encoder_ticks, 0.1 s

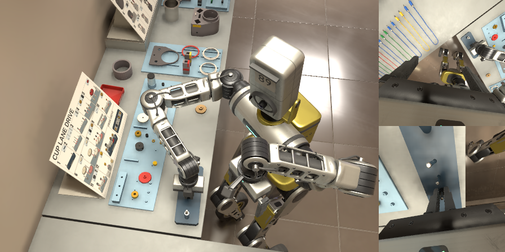R joints 85 22 -98 111 -98 83 37, 353 -32 43, 0 0 -100, -80 60 0, 12. L joints -10 147 45 85 148 -110 35, 331 231 474, 0 0 -100, 0 -100 0, 110. Torso joints 427. Base. Camera 714 584 1482, -30 -50 -81, -85 52 -1
3011,2302,935,3312,929,2988,2465,12,1938,3716,2558,3015,3729,802,2444,110,427,0,0,2048

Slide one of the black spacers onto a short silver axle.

3005,2301,930,3310,922,2983,2464,0,1938,3716,2558,3015,3729,802,2444,110,427,0,0,2048
